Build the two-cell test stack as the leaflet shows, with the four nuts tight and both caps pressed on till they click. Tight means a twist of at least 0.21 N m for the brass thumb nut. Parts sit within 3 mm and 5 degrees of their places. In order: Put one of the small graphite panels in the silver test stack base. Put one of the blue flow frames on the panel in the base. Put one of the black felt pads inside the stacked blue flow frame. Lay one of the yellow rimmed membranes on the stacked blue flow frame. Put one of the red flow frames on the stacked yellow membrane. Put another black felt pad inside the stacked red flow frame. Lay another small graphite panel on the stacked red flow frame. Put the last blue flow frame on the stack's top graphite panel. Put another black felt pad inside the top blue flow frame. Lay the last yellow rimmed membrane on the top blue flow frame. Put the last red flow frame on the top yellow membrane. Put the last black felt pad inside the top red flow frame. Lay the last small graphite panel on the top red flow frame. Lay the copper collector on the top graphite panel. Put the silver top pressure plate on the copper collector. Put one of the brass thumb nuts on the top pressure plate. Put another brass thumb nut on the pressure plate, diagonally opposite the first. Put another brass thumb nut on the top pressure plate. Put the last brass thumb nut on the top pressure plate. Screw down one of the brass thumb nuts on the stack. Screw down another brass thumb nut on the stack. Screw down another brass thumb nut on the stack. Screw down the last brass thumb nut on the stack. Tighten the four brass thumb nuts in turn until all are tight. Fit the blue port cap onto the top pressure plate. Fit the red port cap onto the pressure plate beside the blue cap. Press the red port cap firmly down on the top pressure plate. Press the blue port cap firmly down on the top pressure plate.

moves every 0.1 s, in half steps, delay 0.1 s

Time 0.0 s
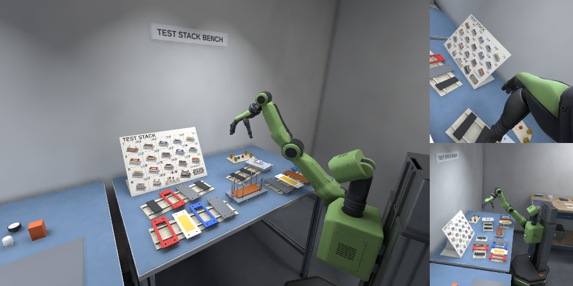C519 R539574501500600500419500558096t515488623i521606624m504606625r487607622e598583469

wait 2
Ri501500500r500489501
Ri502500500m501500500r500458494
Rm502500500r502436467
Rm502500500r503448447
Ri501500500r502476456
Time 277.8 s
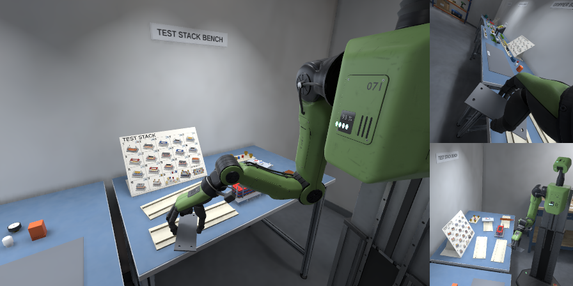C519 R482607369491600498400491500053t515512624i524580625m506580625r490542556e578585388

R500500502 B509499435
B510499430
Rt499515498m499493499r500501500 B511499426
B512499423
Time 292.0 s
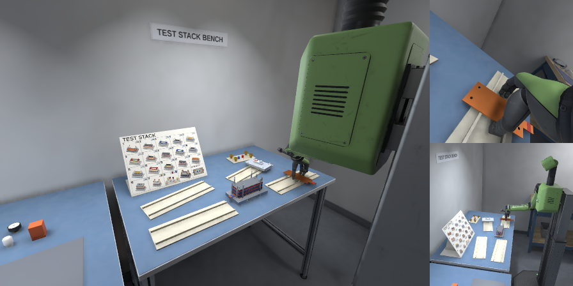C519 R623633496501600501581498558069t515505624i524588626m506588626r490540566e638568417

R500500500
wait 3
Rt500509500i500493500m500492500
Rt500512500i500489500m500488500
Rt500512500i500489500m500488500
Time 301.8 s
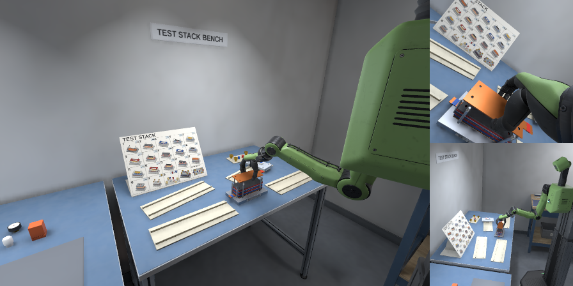C519 R543611457494599511447487584053t515513624i524581625m506581625r490543556e619583390

R503502495
R503500493500500500500
R501500496497500497500
R500504498494500493500
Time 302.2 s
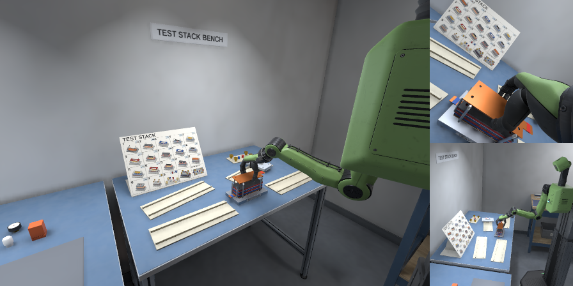C519 R544612457494599511447488584053t516513624i524581625m506581626r490543556e619583389

hold
R498500500
R500500502500500498500
hold
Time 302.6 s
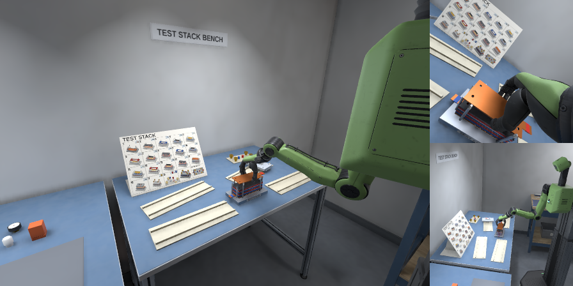C519 R544613457497600509447491584053t516513624i524581625m506581626r490543556e617583390

hold
hold
hold
R500496498
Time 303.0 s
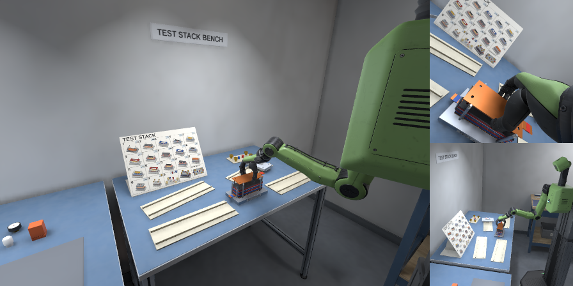C519 R544613457498600508447492584053t516513624i524581625m506581626r490543556e617583390

R500496500
R500496500
hold
hold
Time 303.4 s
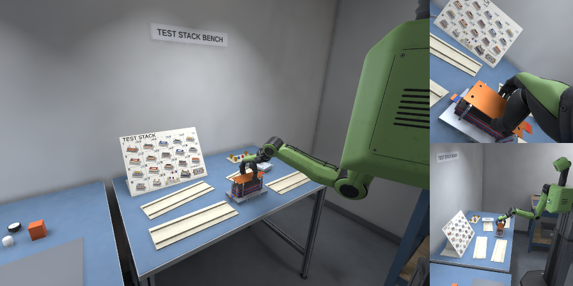C519 R544613457498600508447492584053t516513624i524581625m506581626r490543556e617583390

R502502500501500504500
R501508498504502507500
R501508498
R501502498501500504500
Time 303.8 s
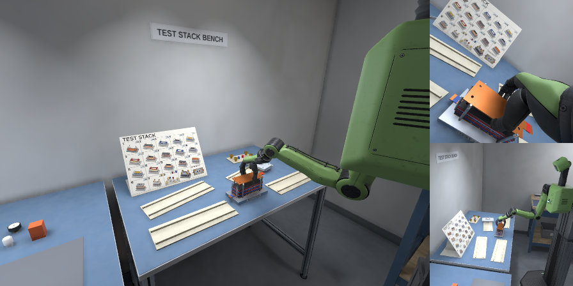C519 R544615457495599510448489584053t516513624i524581625m506581626r490543556e619583389

R500504498500500500500
R500508498497500497500
R498510500494500491500
R496512501490500486500
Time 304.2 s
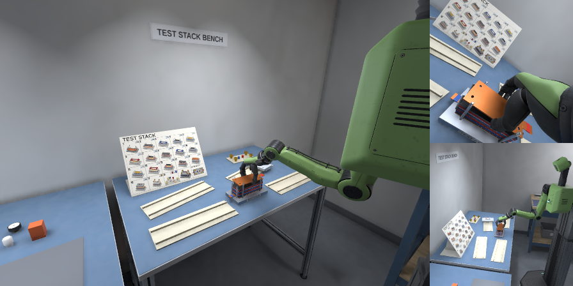C519 R544616457496600508448490585053t516513624i524581625m506581626r490543556e617583389

R496512501491500490500
R498510500495500495500
R502506500
R502504500
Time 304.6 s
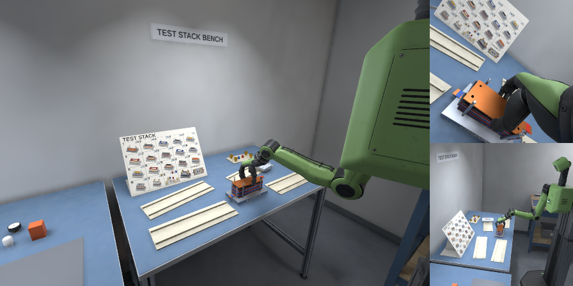C519 R544619457502600503447498585053t516513624i524581625m506581626r490543556e614583391

hold
hold
hold
R500498498t501510499i500496500m499494499
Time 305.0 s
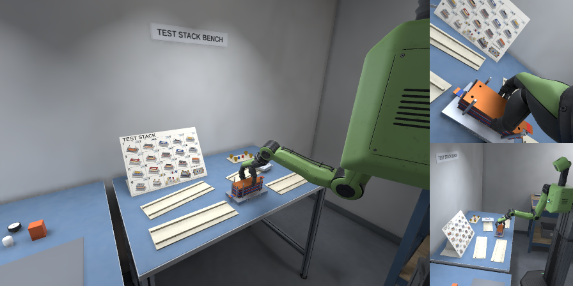C519 R544620457502600503447498585053t516513624i524581625m506581626r490543556e614583390

Rt501500500i500499500m500499500
Rt500498500i500502500m500502500
Rt500497500i500503500m500503500
Rt500497500i500504500m500504500
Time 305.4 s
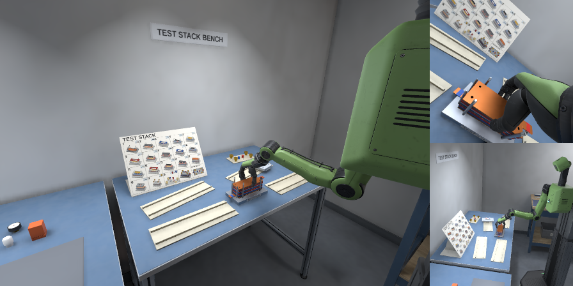C519 R544620457502600503447498585057t516511624i524582625m506582626r490543556e614583390

Rt500494500i500506500m500506500r500499502
Rr500498506
Rt499497500r500497507
Rr500498506
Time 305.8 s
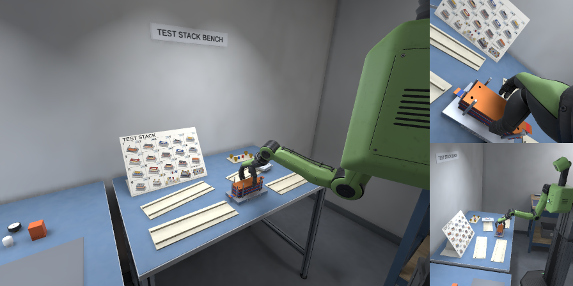C519 R544620457502600503447498585068t516505624i524588625m506588626r490541559e614583390

Rr500499505
R500496500
R500490500
R500474500502500500500
